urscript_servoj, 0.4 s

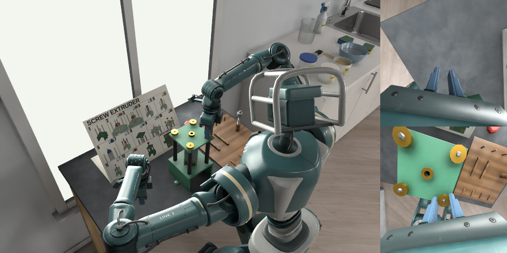R joints 127 12 -101 105 125 -80 59, 332 22 254, 0 0 -100, 47 -88 0, 27. L joints 115 79 -123 124 -92 80 101, 352 340 85, 1 0 -100, 84 -54 1, 22. Torso joints 357. Base. Camera -268 654 1090, 55 -49 -68, -65 -76 2
servoj([2.2177, 0.2080, -1.7543, 1.8362, 2.1782, -1.3925, 1.0210]) # right
rq_move(192) # right
servoj([2.0051, 1.3858, -2.1463, 2.1696, -1.5986, 1.3939, 1.7607]) # left
rq_move(204) # left
set_torso([0.357])
set_base([0.000, 0.000, 0.0000])

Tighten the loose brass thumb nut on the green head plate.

servoj([2.3571, 0.1710, -1.8923, 1.8345, 2.3052, -1.2821, 1.7752]) # right
rq_move(255) # right
